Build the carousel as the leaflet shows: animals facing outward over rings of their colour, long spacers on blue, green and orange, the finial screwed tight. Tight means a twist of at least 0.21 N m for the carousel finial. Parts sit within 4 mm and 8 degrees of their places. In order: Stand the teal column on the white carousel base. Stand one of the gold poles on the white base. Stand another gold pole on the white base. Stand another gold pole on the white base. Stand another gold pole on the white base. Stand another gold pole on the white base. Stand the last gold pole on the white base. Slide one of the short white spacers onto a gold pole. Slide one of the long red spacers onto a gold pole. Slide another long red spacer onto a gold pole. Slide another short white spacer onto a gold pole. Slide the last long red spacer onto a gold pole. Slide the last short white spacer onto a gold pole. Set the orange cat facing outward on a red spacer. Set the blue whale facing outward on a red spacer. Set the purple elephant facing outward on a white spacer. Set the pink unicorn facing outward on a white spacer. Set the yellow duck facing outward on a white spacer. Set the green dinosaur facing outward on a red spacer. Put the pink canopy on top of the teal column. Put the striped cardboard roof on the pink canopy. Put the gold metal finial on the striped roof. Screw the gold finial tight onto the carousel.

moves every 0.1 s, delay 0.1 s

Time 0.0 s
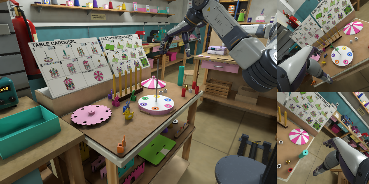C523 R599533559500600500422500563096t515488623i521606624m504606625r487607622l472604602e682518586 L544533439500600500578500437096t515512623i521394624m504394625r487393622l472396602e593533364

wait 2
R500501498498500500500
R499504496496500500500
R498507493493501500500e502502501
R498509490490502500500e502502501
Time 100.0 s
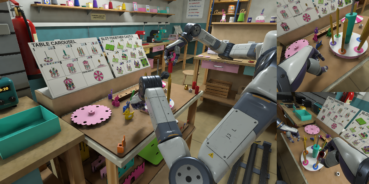C523 R547555477493592463401498515008t515531624i515563625m507545563r490542556l478542551e646545519 L511597423528593524565500424011t515472625i515435626m506457574r490460566l478461559e534588320

R500515501
R500519500e507506500
R500528500
R500536500
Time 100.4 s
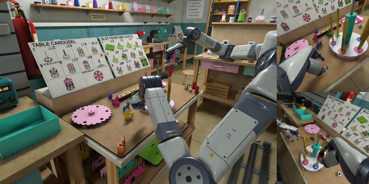C523 R547560477492592462401498515008t515531624i515563625m507545563r490542556l478542551e648547518 L511597423528593524565500424011t515472625i515435626m506457574r490460566l478461559e534588320

R500544500
R500545500
R501547499
R501547500
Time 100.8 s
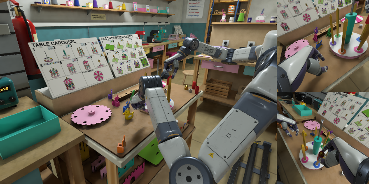C523 R547573477492592462401498515008t515531624i515563625m507545563r490542556l478542551e651554517 L511597423528593524565500424011t515472625i515435626m506457574r490460566l478461559e534588320

R500544500
R500539500
R500531500e504509497
R500523500
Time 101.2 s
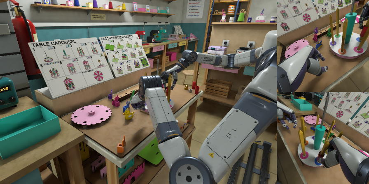C523 R547592477492592462401498515008t515531624i515563625m507545563r490542556l478542551e654561515 L511597423528593524565500424011t515472625i515435626m506457574r490460566l478461559e534588320

R500513500
R500505500
hold
hold
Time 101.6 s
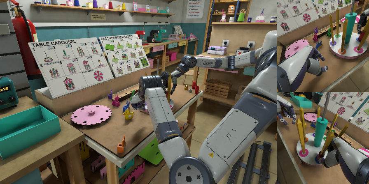C523 R547598477492592462401497515008t515531624i515563625m507545563r490542556l478542551e655563514 L511597423528593524565500424011t515472625i515435626m506457574r490460566l478461559e534588320

hold
Rt501505499i501495499
R500501500499500500500t499500500i500500501
Rt500498500i500502500
R501501502500500500500t500496500i500504500
R503500513t500489500i500510499m500500502r500499502l500499501
R507499526t500489500i500511500m500499505r501497503l501497503
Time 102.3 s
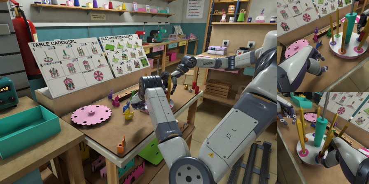C523 R547598477492592462401497515012t515529624i515565626m507545563r490542556l478542551e655563514 L511597423528593524565500424011t515472625i515435626m506457574r490460566l478461559e534588320

R520497539t500492500i500507500m500498507r500498506l501498505
R533494545m500499507r500499504
R547491548501499500500m500500506r500500503
R553489546501495499500r500500502l500500502
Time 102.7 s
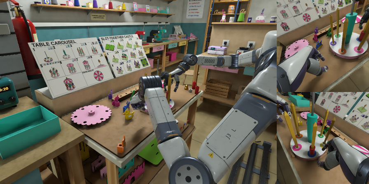C523 R554597490492592462401497515026t515519624i515575626m507543570r490540561l479539555e664559516 L511597423528593524565500424011t515472625i515435626m506457574r490460566l478461559e534588320

R555487546500487499500r500500502
R553487548500479499500r500500502l500500502
R550487550500473499500m499500501r500500502
R548487553500471499500r500500502l500500502
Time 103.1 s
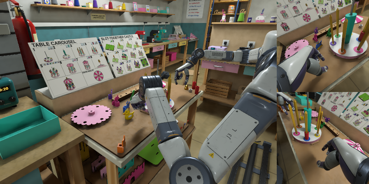C523 R574593508498593462400498501026t515518624i515575626m507544573r490540564l478539557e680552516 L511597423528593525565500424011t515472625i515435626m506457574r490460566l478461559e534588320

R544488554500471499500r500500502e489493504
R541491555500472499500
R535496551501473499500
R528502544500477499500
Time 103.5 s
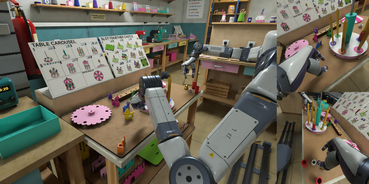C523 R593588529512593465406498465026t515518624i515575626m506543574r490540566l478539559e679550517 L511597423528593524565500424011t515472625i515435626m506457574r490460566l478461559e534588320

R520510529500482499500
R513517515500488498500
R506514503501493498500
R502507501
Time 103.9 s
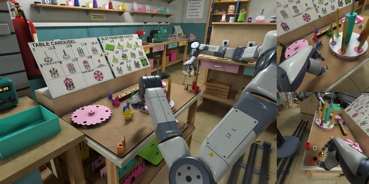C523 R602591541520593468418498443026t515518624i515575626m506543574r490540566l478539559e669550518 L511597423528593524565500424011t515472625i515435626m506457574r490460566l478461559e534588320

hold
hold
hold
R503514496
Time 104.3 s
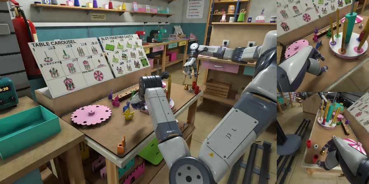C523 R603593542522593470419500441026t515518624i515575626m506543574r490540566l478539559e668551518 L511597423528593524565500424011t515472625i515435626m506457574r490460566l478461559e534588320

R506526493
R508533491
R506526493
R503516495
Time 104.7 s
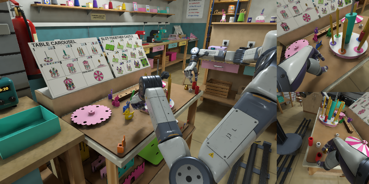C523 R605602539522593470419500441026t515518624i515575626m506543574r490540566l478539559e670554517 L511597423528593524565500424011t515472625i515435626m506457574r490460566l478461559e534588320

R501506498
hold
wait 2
Rt500505500i499495500
hold
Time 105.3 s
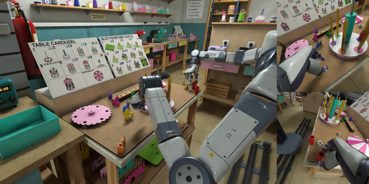C523 R605605538522593470419500441026t515518624i515575626m506543574r490540566l478539559e672555516 L511597423528593524565500424011t515472625i515435626m506457574r490460566l478461559e534588320

Rt500505500i500494500
Rt500504500i500494500
Rt500504500i500494500
Rt500504500i500494500
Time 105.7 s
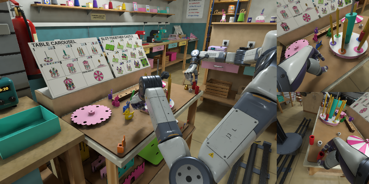C523 R605605538522593470419500441018t515523624i515569626m506543574r490540566l478539559e672555517 L511597423528593524565500424011t515472625i515435626m506457574r490460566l478461559e534588320

Rt500504500i500494500
Rt500504500i500494500
Rt500504500i501493500
Rt500503499i500495498
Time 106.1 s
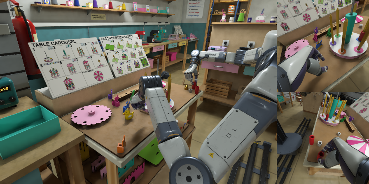C523 R605605538522593470419500441011t515527625i515564626m506543574r490540566l478539559e672555517 L511597423528593524565500424011t515472625i515435626m506457574r490460566l478461559e534588320

Rt500507498i501492497m500500498r500500498l501500498
Rt501511497i502490496m501500497r500500497
R499494500t501512497l501501497
R497482499t502512497i502490497m500500497r500500497e501492502
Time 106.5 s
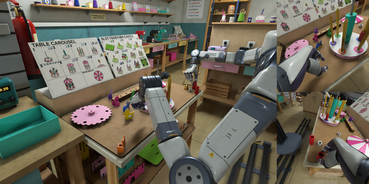C523 R605605538522593470419500441010t515527624i515561625m506544573r490540564l479539558e672555517 L511597423528593524565500424011t515472625i515435626m506457574r490460566l478461559e534588320

R487469497500502500500m500500497r500500497l501500498e497488504
R474461492500504500500t501512497i501489497m500500497l500500498
R460457487500505500500m500500497r500500497l500500498
R450457483500505500500t501512497m500500497l500500498
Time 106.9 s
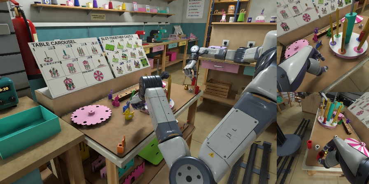C523 R601595537521593469418500443010t515528624i516561625m507544569r490540561l479540555e671552518 L511597423528593524565500424011t515472625i515435626m506457574r490460566l478461559e534588320

R446459480500506500500m500500497r500501497l500501498
R444461478500506500500m500500497l500501498
R444463475500506500500e464488501
R443464473500506500500m500500497r500501498l500501498
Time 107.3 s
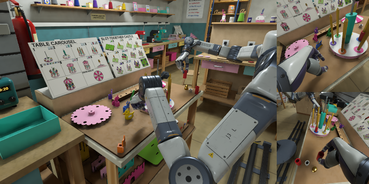C523 R583581531519593468414500449010t515528624i515561626m507544566r490540559l479540553e659549519 L511597423528593524565500424011t515472625i515435626m506457574r490460566l478461559e534588320

R443467470500506500500
R443468469500507501500
R444471467500507501500m500501499r499501499
R444472465500507501500
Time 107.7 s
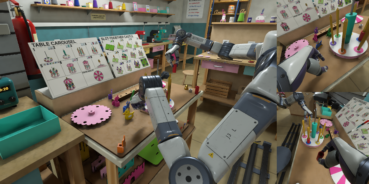C523 R559566519517593467410501456010t515528624i515561626m507544563r490541556l478542551e643544518 L511597423528593524565500424011t515472625i515435626m506457574r490460566l478461559e534588320

R444474462500505500500e456484487
R445477460500503500500e455482484
R446480458e453482480
R447483456500501501500e453486476
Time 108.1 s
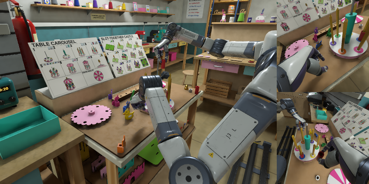C523 R537556505514593465407500463010t515528624i515561626m507545562r490542556l478542551e626538513 L511597423528593524565500424011t515472625i515435626m506457574r490460566l478461559e534588320

R451487457e457487475
R458493461e464490476
R468502469e474494481
R478509478e483502486
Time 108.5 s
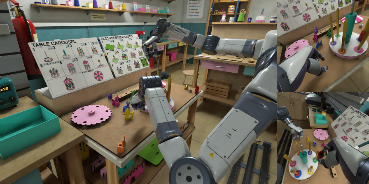C523 R518551489514593465407500463010t515528624i515561626m507545562r490542556l478542551e609533504 L511597423528593524565500424011t515472625i515435626m506457574r490460566l478461559e534588320

R488512487e491505493
R495508494
hold
hold
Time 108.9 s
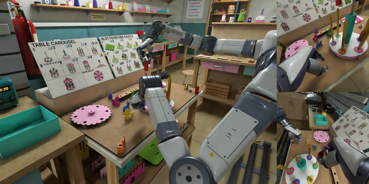C523 R512554483513593465407500464010t515528624i515561626m507545562r490542556l478542551e604534500 L511597423528593524565500424011t515472625i515435626m506457574r490460566l478461559e534588320

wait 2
R500501500
R499503501499500500500
R499505501
R499507501499500500500
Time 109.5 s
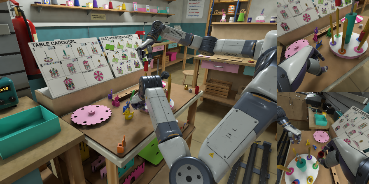C523 R512554483513593465407499464010t515528624i515561626m507545562r490542556l478542551e605534500 L511597423528593524565500424011t515472625i515435626m506457574r490460566l478461559e534588320

R499507500
R500507500
R500506500
R500507500
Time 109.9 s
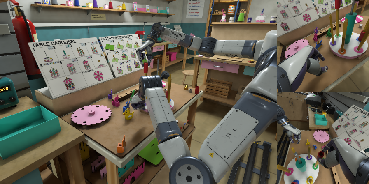C523 R512557483513592464407499464010t515528624i515561626m507545562r490542556l478542551e605535500 L511597423528593524565500424011t515472625i515435626m506457574r490460566l478461559e534588320

R500506500
R500507500
hold
R500503500
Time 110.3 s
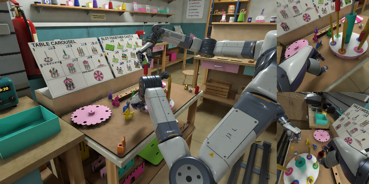C523 R512559483513592464407499464010t515528624i515561626m507545562r490542556l478542551e605537500 L511597423528593524565500424011t515472625i515435626m506457574r490460566l478461559e534588320

hold
hold
hold
R500512500
R500526500
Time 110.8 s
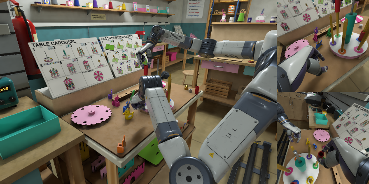C523 R512560483513592464407499464010t515528624i515561626m507545562r490542556l478542551e605537500 L511597423528593524565500424011t515472625i515435626m506457574r490460566l478461559e534588320

R500541501
R500546501
R500549500
R500550499e504523497
